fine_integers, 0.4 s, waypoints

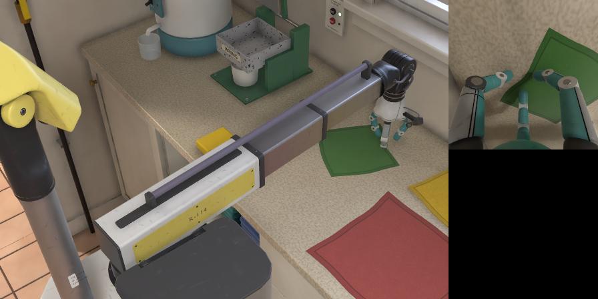R 119 -804 927, 0 0 -100, 45 89 0, 40, tips 0 -28 146, 24 14 146, -24 14 146. Camera -737 270 2114, 63 -39 -67, -57 -82 -6
11939,-80444,92693,7261,30546,35,3987,0,-2843,14622,2385,1397,14622,-2398,1394,14620

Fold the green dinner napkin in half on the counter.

11616,-81063,92666,7263,30550,14,7502,0,-4640,14623,4045,2361,14630,-4096,2342,14627
